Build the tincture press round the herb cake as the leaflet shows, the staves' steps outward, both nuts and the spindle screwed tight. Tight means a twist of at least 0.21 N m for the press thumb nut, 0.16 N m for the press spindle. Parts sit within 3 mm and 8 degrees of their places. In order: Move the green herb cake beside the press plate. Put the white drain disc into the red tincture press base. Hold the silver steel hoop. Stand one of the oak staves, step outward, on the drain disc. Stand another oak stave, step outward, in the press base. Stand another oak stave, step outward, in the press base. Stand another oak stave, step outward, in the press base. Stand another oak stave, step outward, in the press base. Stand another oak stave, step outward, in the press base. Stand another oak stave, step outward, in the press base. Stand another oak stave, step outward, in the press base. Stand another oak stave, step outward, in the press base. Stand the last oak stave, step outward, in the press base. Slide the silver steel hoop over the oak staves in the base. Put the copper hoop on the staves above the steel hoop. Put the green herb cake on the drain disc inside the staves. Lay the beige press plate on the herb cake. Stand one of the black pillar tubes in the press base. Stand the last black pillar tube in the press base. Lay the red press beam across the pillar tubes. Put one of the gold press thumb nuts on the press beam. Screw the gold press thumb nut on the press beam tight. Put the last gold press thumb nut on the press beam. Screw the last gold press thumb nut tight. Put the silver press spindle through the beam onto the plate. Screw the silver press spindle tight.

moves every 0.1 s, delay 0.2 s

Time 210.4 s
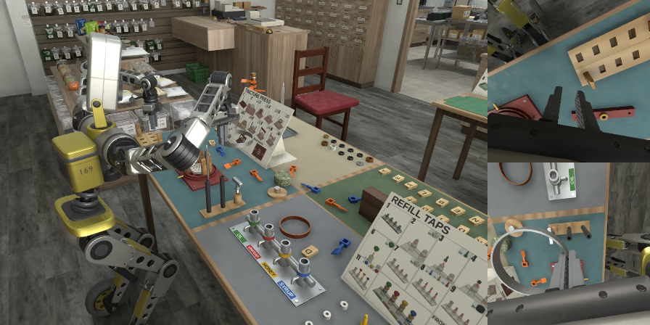C528 R482631527500600500421500439003e456609468 L391665644500600500509500600023e323603661

L477502533501482501500
L475503537501484501500
L472504539500486500500
L470507540500487500500
L470509541500487500500
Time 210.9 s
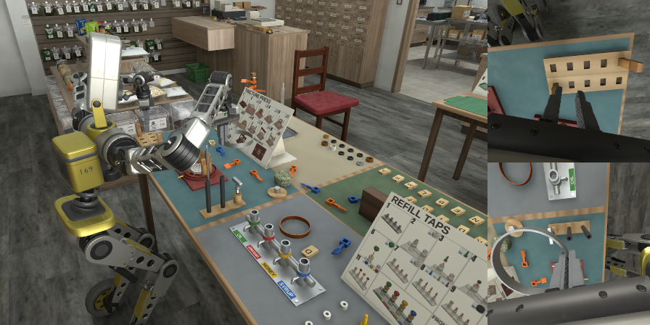C528 R482631527500600500421500439003e456609468 L379666662500600500477500597023e308616663

L469510542501487501500
L469511542501488501500
L473513537501490500500
L479514531500491500500
L488517518
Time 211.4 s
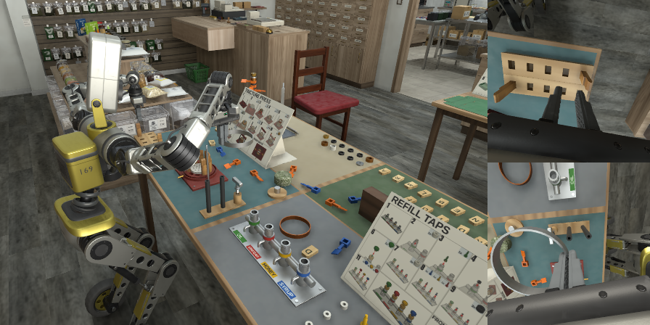C528 R482631527500600500421500439003e456609468 L362671683500600500455500589023e296630661

L496521507
L499520501
L499517500501500500500
L499512500
L499508500
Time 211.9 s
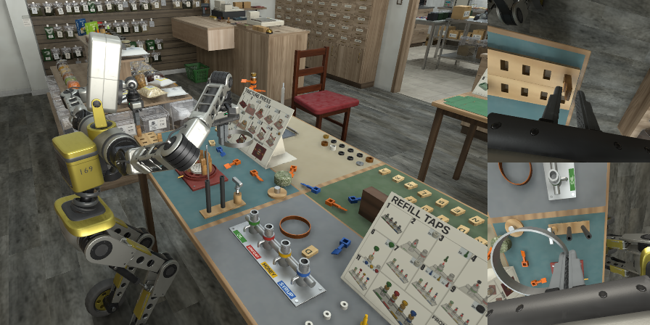C528 R482631527500600500421500439003e456609468 L358681690500600500450500586023e293635660

L500504500
hold
hold
hold
L502499500500500500495
L504499500500500500477
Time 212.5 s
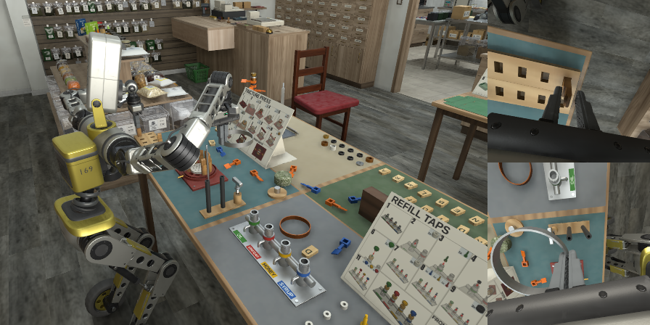C528 R482631527500600500421500439003e456609468 L357684690500600500449500586023e292637659

hold
hold
L500500501
hold
hold
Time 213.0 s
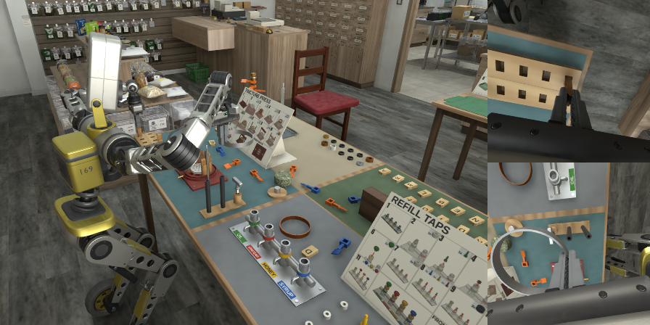C528 R482631527500600500421500439003e456609468 L358684690500600500449500586008e293636660

hold
L501494501
L501485501
L501473500
L501464499
L501457500
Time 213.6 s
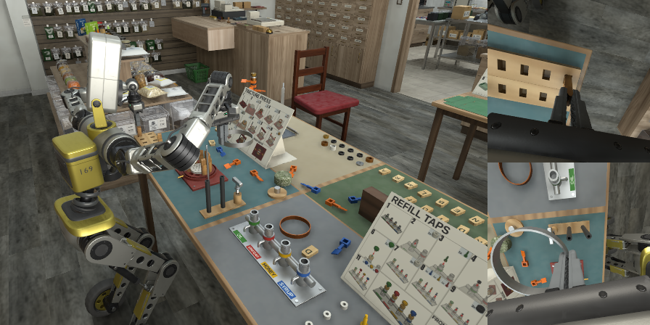C528 R482631527500600500421500439003e456609468 L358681690500600500449500586008e293635660

L502454499
L508461492500503501500
L516473484500506501500
L524485475500510500500
L530494468500513500500
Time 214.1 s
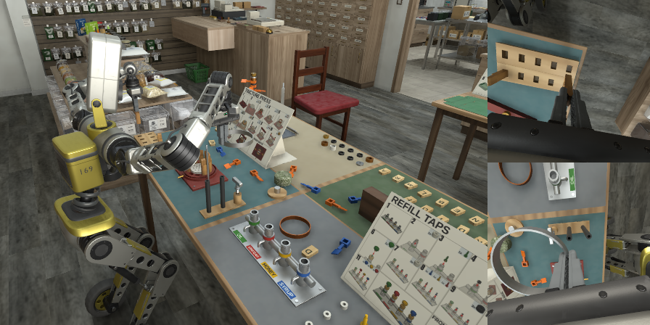C528 R482631527500600500421500439003e456609468 L360660689500600501451500587008e297628661

L534497463499514500500
L535498460499514500500
L533498460500514499500
L530500461500513499500e523481502
L531500460499513500500
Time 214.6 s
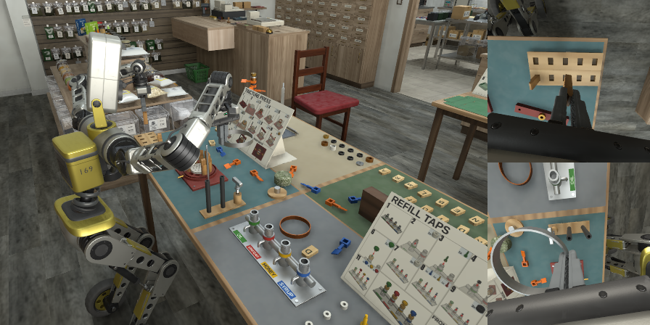C528 R482631527500600500421500439003e456609468 L376655672499600501471499596008e307619664

L533500458499514500500
L533499457499514499500
L532497458499514499500e536480495
L530497459500516500500
L530499459500518500500
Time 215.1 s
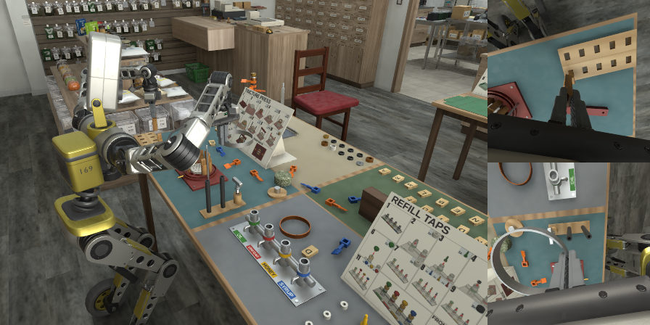C528 R482631527500600500421500439003e456609468 L393655650499600501496499600008e323609665

L530501459499518499500
L531501459499518499500e541488488
L530501458500518500500
L529501457500518500500
L528500457499517499500
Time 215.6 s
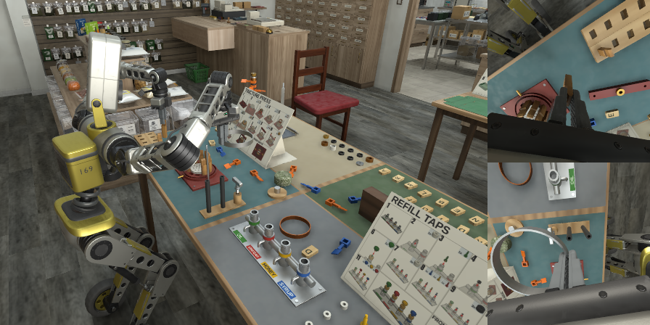C528 R482631527500600500421500439003e456609468 L409654628500600500527500596008e345601660

L528499460499515499500e538494478
L529500465500511500500
L529500469500508500500
L529501469500507499500
L528500468500507499500
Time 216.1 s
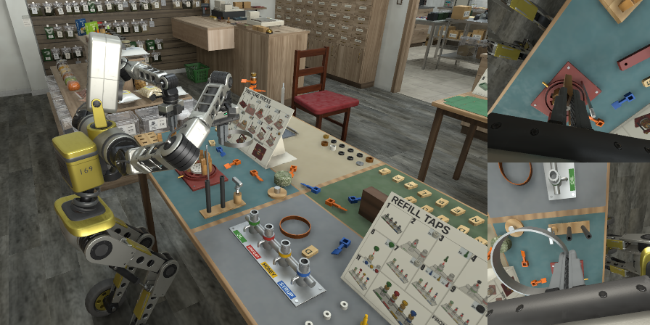C528 R482631527500600500421500439003e456609468 L424654607499600501553500585008e367597649

L527500468500507499500
L526499471500506500500
L521499477500505500500
L514500483499504499500
L507505492
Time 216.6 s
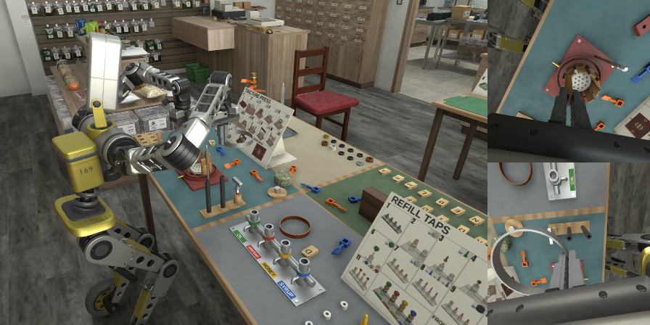C528 R482631527500600500421500439003e456609468 L439654590499600501564500577008e383599635

L502512498
L500521501e502504501
L500528501
L499534501
L499536501
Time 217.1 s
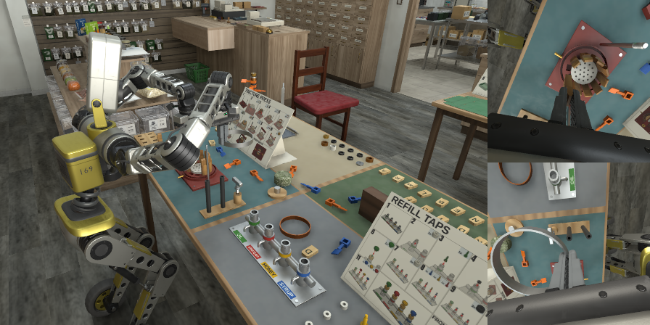C528 R482631527500600500421500439003e456609468 L443659586500600500566500575008e387601632

L499529501500500500500
L500520501
L500513501
L500509501
L500505501
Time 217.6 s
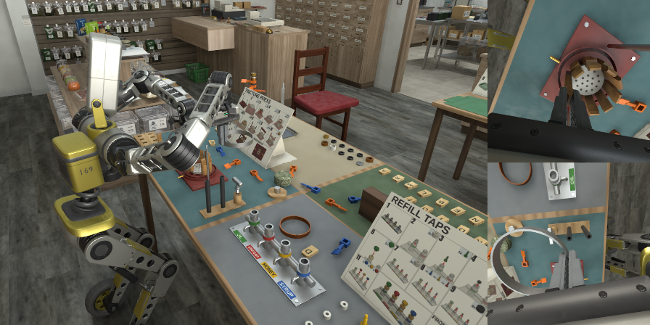C528 R482631527500600500421500439003e456609468 L443675586500600500566500575008e390607634

hold
hold
hold
L500501500
L499503500
L499503500
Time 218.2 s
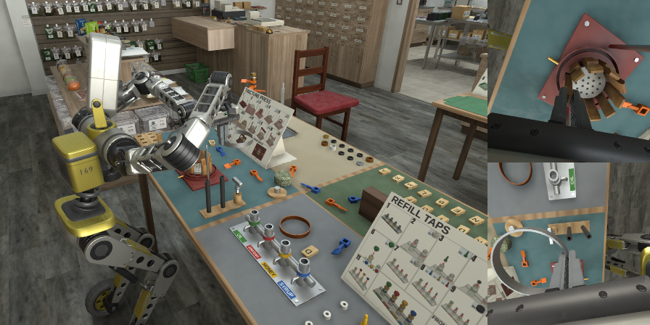C528 R482631527500600500421500439003e456609468 L443677587500600500566500575008e390608634

L499502501
L500502500
L500503500
L500503500
L500504500
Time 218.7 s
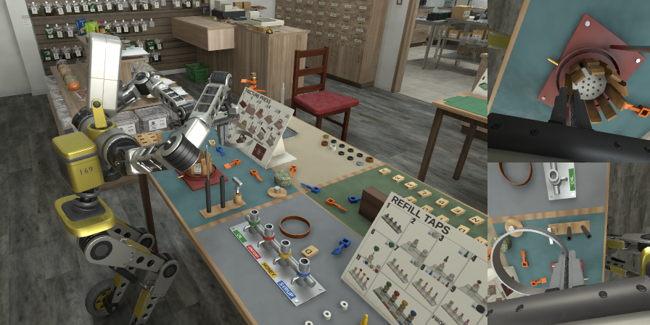C528 R482631527500600500421500439003e456609468 L443679587500600500566500575008e390608634

hold
hold
hold
L500502500
L500505500
L500506500
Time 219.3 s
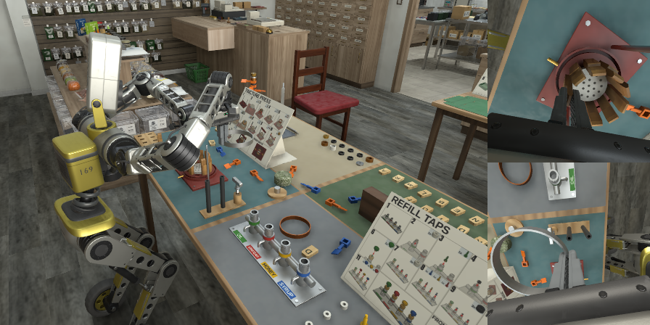C528 R482631527500600500421500439003e456609468 L443680587500600500566500575008e391609634

L500505500
L500504500
L500504500
hold
hold
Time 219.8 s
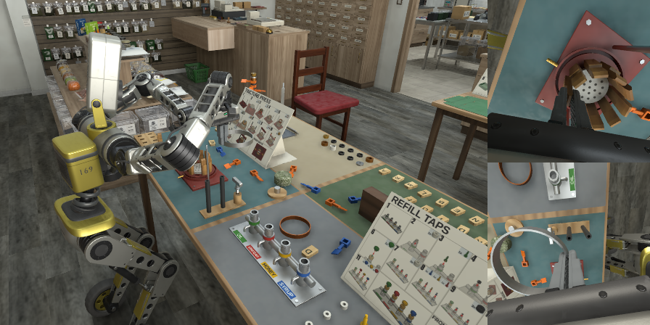C528 R482631527500600500421500439003e456609468 L443682587500600500566500575008e391610634

L500503501500500501515
L500502501
L500500500
hold
hold
L500500500
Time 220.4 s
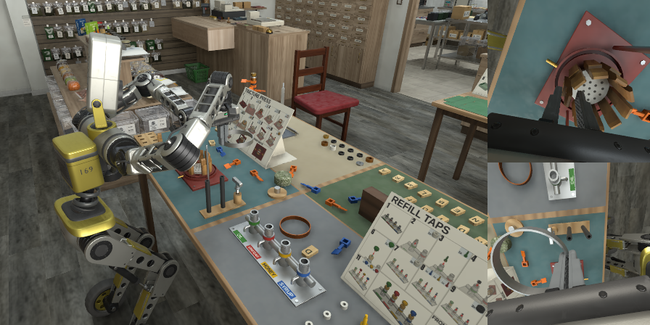C528 R482631527500600500421500439003e456609468 L443683587499600500566500575023e391610634

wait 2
L500491500
L500481500
L500469500
L498464502500501500500
L491471510500507500500
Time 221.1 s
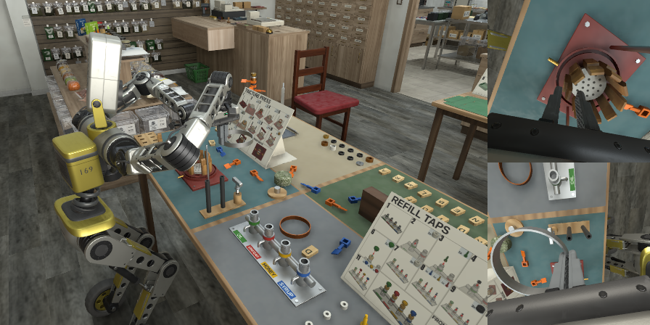C528 R482631527500600500421500439003e456609468 L443677587499600500566500575023e391609634

L484484518500514500500
L478494523500518500500
L476497524500519500500e477498525
L476497525500519500500
L476496525500518500500
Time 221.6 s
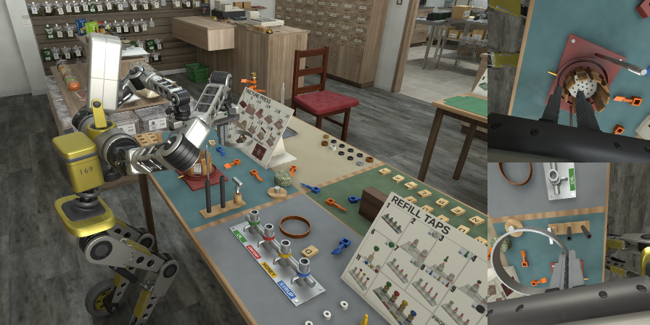C528 R482631527500600500421500439003e456609468 L435667595500600500580500560023e383604641

L476496526500518501500
L476496526500519501500
L476496525500519501500
L476497524501518500500
L477497524501518500500
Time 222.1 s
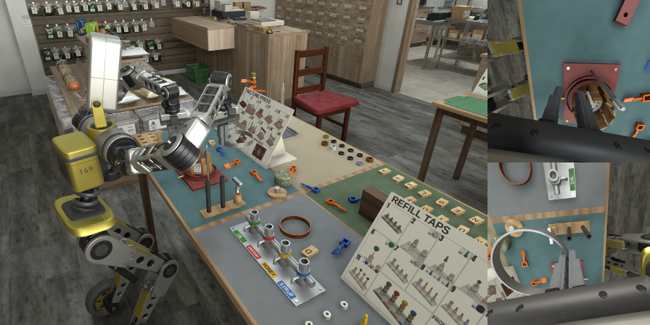C528 R482631527500600500421500439003e456609468 L423665608500600500596500529023e369606654

L479497524500519501500e472506515
L482499524500519501500
L485501523500518500500
L487503523500518500500
L488505523500519501500
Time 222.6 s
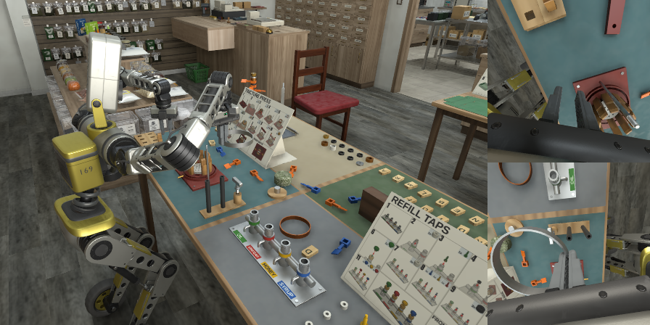C528 R482631527500600500421500439003e456609468 L411664621500600500600500495023e354610663

L489505523500519501500
L490505523500519500500
L490505523500518500500
L488506524501518500500
L488506524501519500500e479508504
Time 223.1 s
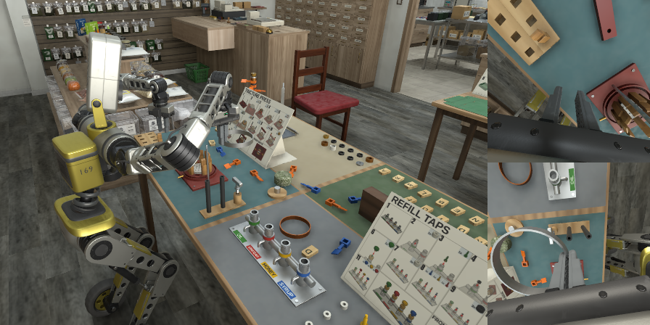C528 R482631527500600500421500439003e456609468 L405666633500600500592500461023e344617668

L489506524500519500500
L489505524500519500500
L488504523500519501500
L487504522500518501500
L488505522500518500500
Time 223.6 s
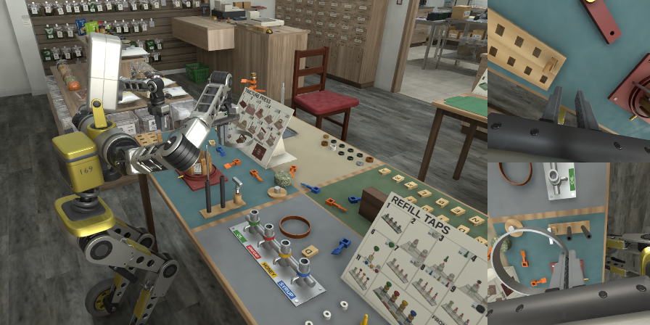C528 R482631527500600500421500439003e456609468 L399669646500600500574500432023e333622670

L490509520500516500500
L493513515501513500500
L496518508501508500500
L498521503
L499521500
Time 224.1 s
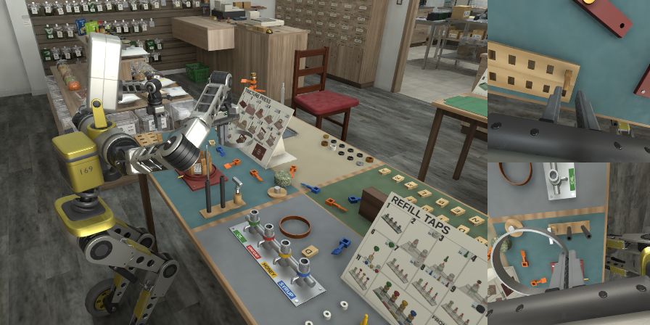C528 R482631527500600500421500439003e456609468 L394674655500600500552500414023e325627670

L499518500
L500513500
L500508501e500499500
hold
L500501500
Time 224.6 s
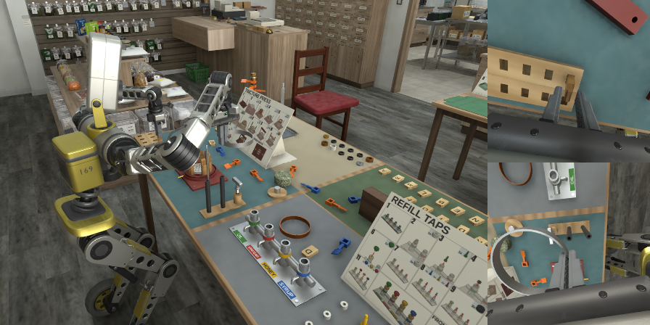C528 R482631527500600500421500439003e456609468 L394683656500600500551501414023e323631671

L500501500
hold
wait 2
L500500500500500500477
hold
hold
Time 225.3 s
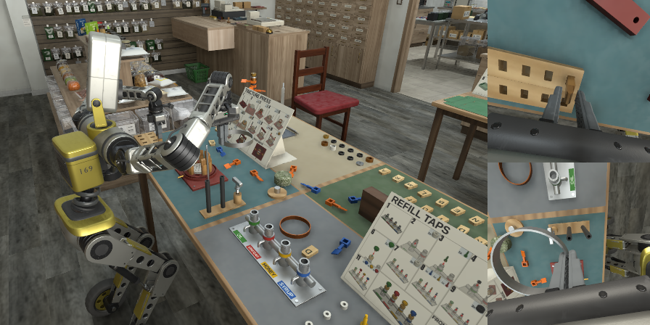C528 R482631527500600500421500439003e456609468 L394684656500600501551501414023e323631671

hold
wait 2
L500494500
L500486500
L499475501
L499466501
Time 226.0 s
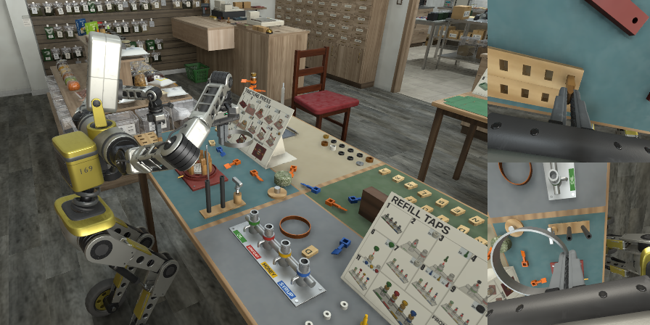C528 R482631527500600500421500439003e456609468 L394682656500600501551501414008e323630671

L501458501
L504455498
L505460492500502500500e511481497
L507470485500504500500
L515482473500508500500
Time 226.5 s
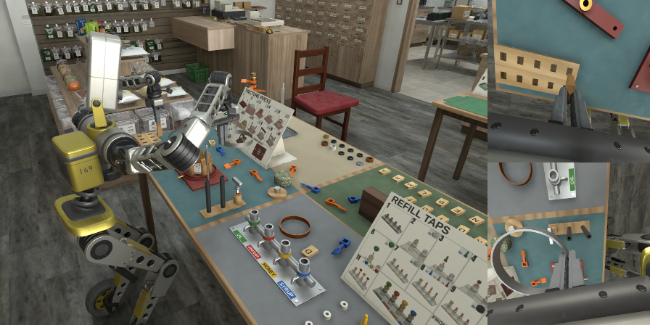C528 R482631527500600500421500439003e456609468 L394662656500600500550500414008e325625670

L523492462500511500500
L525497457500512501500e536486494
L523497456499511500500
L521497456499511500500
L522497456499512500500
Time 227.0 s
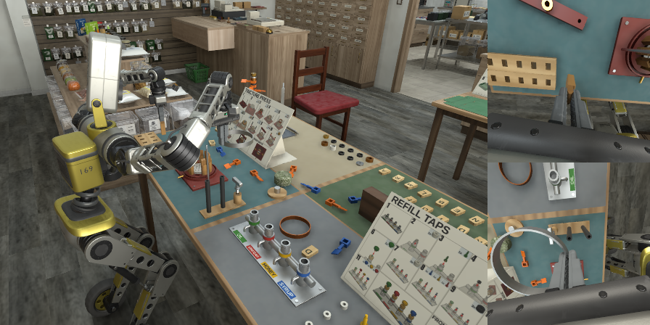C528 R482631527500600500421500439003e456609468 L404655638499600501535501406008e339616668

L523497457500512500500e539488485
L525497458500512499500
L525498460500511499500
L526499463499510500500
L527499468499508500500e533494477
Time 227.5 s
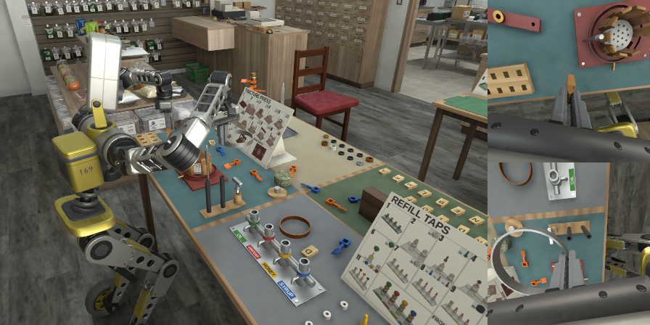C528 R482631527500600500421500439003e456609468 L416653616500600501514501401008e359610661

L528500471500506500500
L529501473500505499500
L529503474500505499500
L529502474500505499500
L528501473500505500500
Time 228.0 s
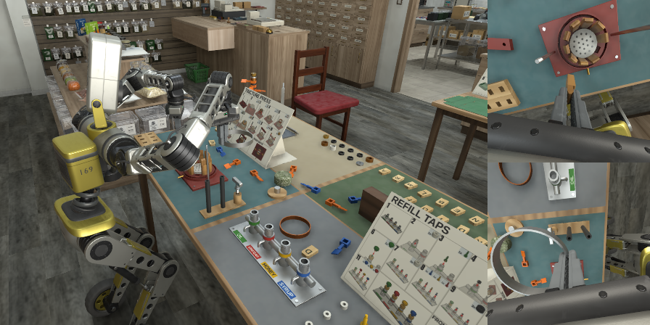C528 R482631527500600500421500439003e456609468 L431653599499600500502500400008e378608649

L527501472500505500500
L526502474500505499500
L522501479500504499500e515500476
L515501486499503499500
L507506493
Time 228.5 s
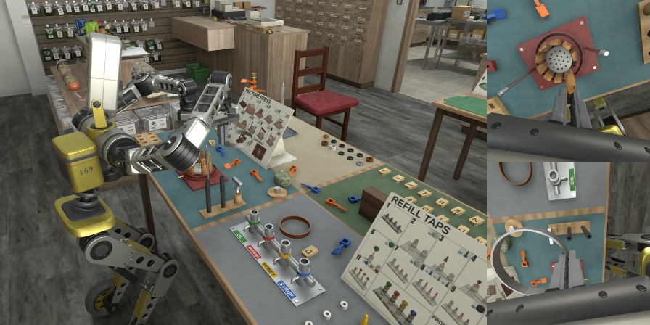C528 R482631527500600500421500439003e456609468 L446654585499600501492501400008e392609633

L502513498
L500521501
L500527503
L501532502
L501535501
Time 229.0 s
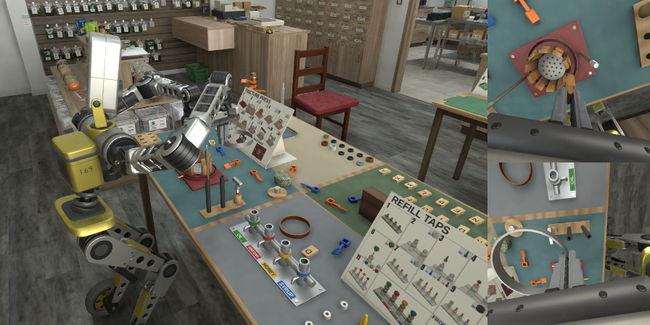C528 R482631527500600500421500439003e456609468 L449661583500600500491500400008e395612630

L500529500
L499521500
L500513500
L501509500
hold
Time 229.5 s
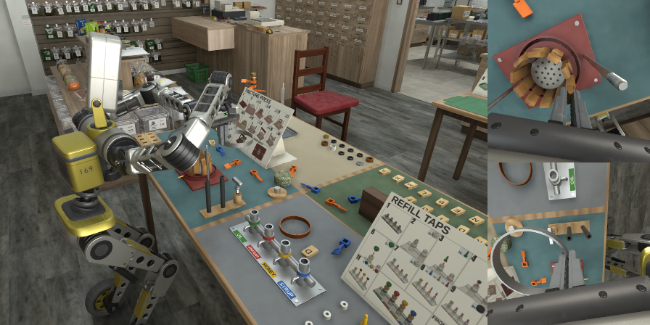C528 R482631527500600500421500439003e456609468 L449675583500600500491500400008e396619633

L500501500
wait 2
L499502501
L499504502500501500500
L499505502
L500504502
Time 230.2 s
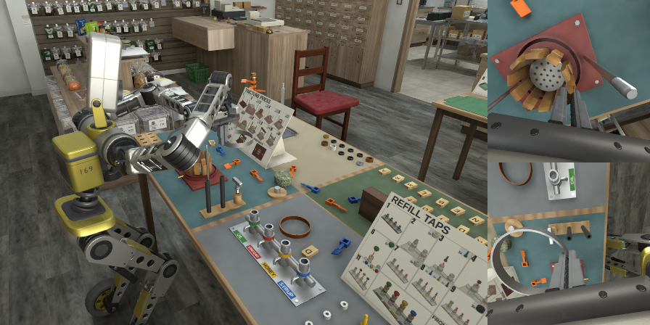C528 R482631527500600500421500439003e456609468 L449677583500600500491500400008e397620633

L500503501
L501503501
L500503501
L500503501
L500502500501500500500
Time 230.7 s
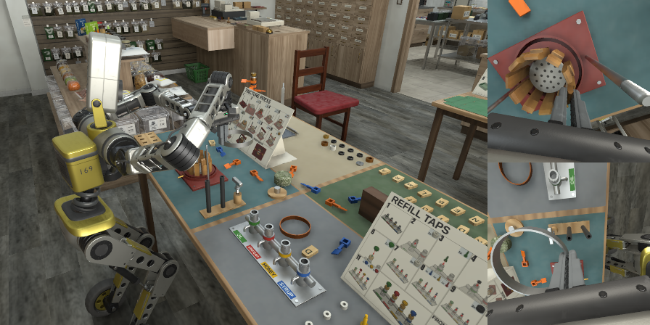C528 R482631527500600500421500439003e456609468 L449679584500600500490500401008e396622634

hold
hold
L500500501
hold
hold
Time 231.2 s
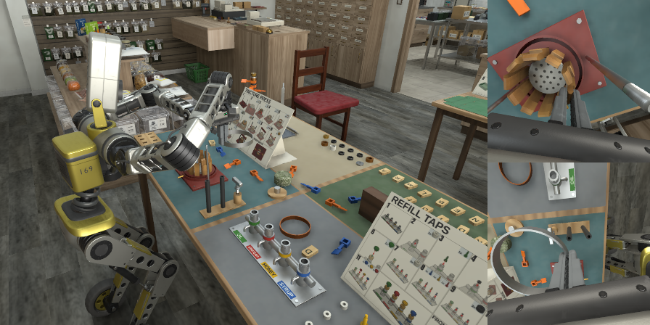C528 R482631527500600500421500439003e456609468 L449680584500600500490500401008e397622633

L500502501
L500504501
L499506501
L499505500
L500504500
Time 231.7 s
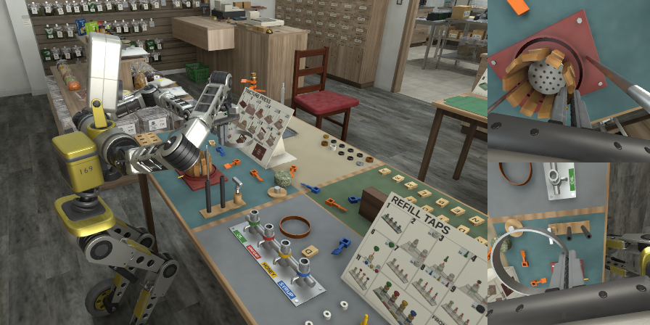C528 R482631527500600500421500439003e456609468 L449681584500600500490500401008e397622634

L500504500e500498498
hold
hold
hold
L500504500500500500515
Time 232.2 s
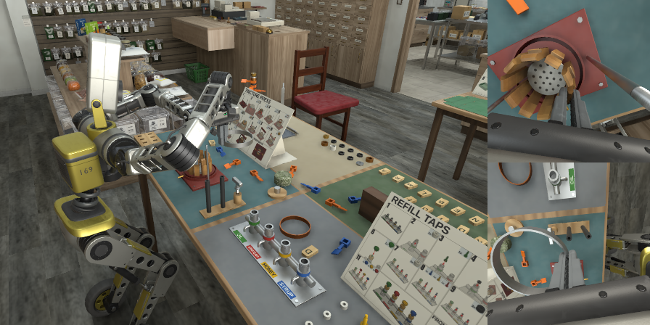C528 R482631527500600500421500439003e456610468 L449682584500600500490500401008e397622634

L500503500
L500501500
hold
hold
hold
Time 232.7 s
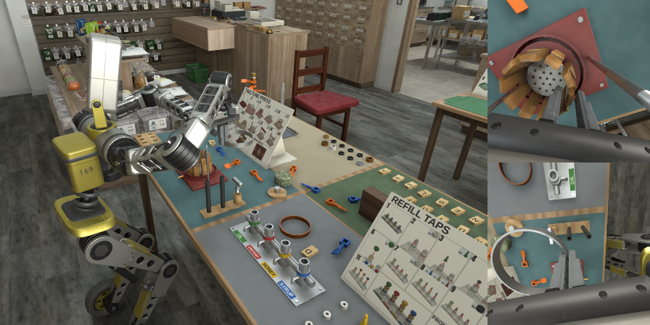C528 R482631527500600500421500439003e456610468 L449683584500600500490500401023e397622634

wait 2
L500493500
L501484501
L500471501
L496463502
L484466508500498500500
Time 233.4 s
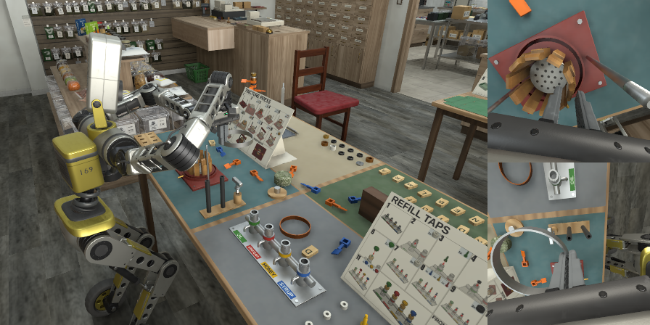C528 R482631527500600500421500439003e456609468 L449678585500600500490500401023e396621634

L471475514500496501500
L462482519500494501500
L460486522500494500503
L462489526500494500500e467490530
L466492531500493501505
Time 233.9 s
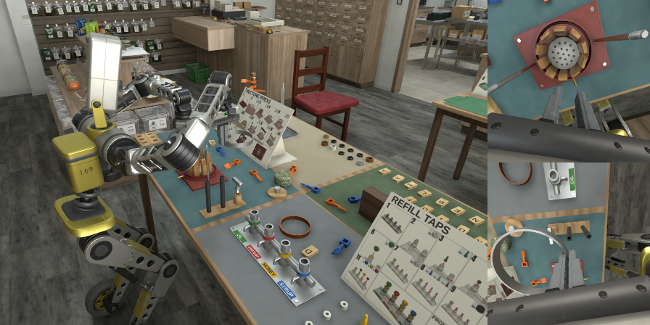C528 R482631527500600500421500439003e456610468 L436664591500600500496500400023e388613641

L472494538500493501500
L477495543500493501506
L479494544500493501500
L479492544500493501505e462502520
L478493543500493500500
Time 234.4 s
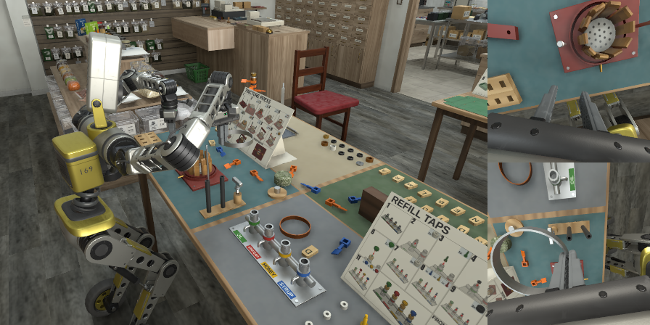C528 R482631527500600500421500439003e456609468 L421660610500600500509500400037e369611657

L476495543501493500506
L476496543501493500500
L477495542500493501500
L482496534500494501500e471504506
L488497523501496500500
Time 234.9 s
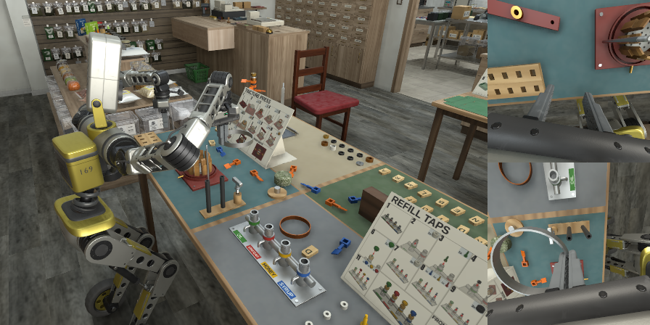C528 R482631527500600500421500439003e456609468 L408656633500600500521500402048e348615666

L494498511501498500500
L497500504500500500505
L500500500500500500500
L500500499500500500497
hold
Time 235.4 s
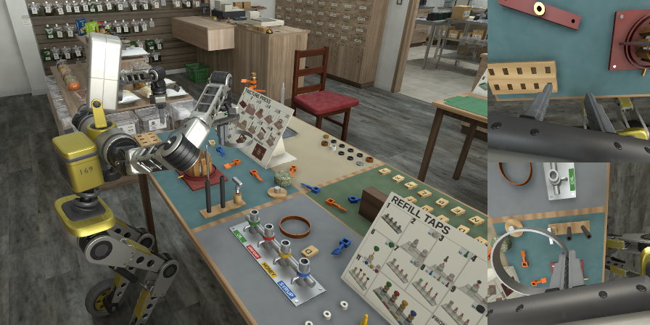C528 R482631527500600500421500439003e456609468 L404655641500600500526500403053e339616668

hold
hold
R493502510
R486506520500501500500e506497508
R478509531500502500500e511497514
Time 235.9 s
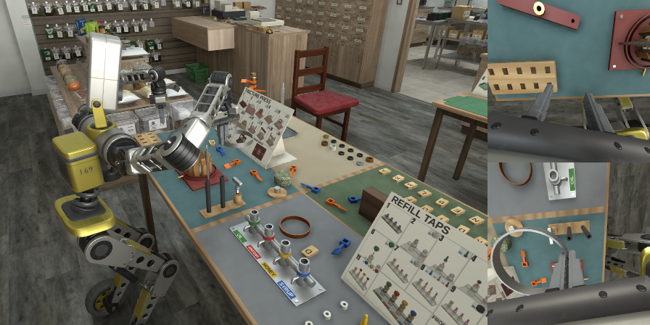C528 R482631527500600500421500439003e456609468 L404655641500600500526500403050e339616668

R474511538500503500500e512495519
R471512541501503500500
R469512540501503500500 L500500501
R470510540501503500500
R471509541501503500500
